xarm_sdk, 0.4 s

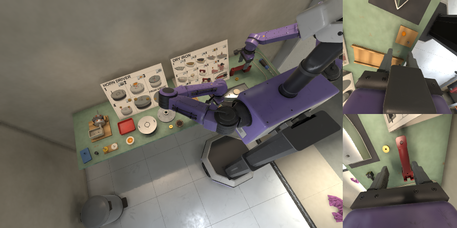R 488 -250 115, -1 1 -100, 99 -16 -1, 64. L 306 94 85, 0 0 -100, -100 -10 0, 40. Base. Camera -103 511 1108, 42 -11 -90, -42 -90 -9
right.set_servo_cartesian([487.5, -250.0, 115.5, -179.6, -0.4, 81.0])
right.set_gripper_position(579)
left.set_servo_cartesian([305.5, 94.1, 85.0, 179.8, 0.2, -84.4])
left.set_gripper_position(361)
base.move(0.0, 0.0, 0.0)

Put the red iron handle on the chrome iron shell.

right.set_servo_cartesian([501.5, -262.2, 104.8, -179.8, -0.3, 83.0])
left.set_servo_cartesian([305.7, 94.3, 85.3, 179.8, 0.2, -84.4])
